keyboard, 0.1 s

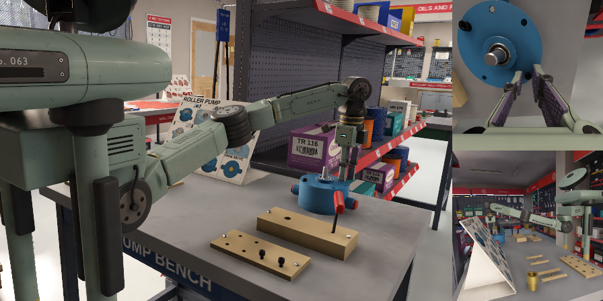R 357 300 986, 0 100 0, 66 0 75, 18. Base. Camera 399, 1 24 97, 100 -3 0

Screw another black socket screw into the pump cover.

> r1 q11
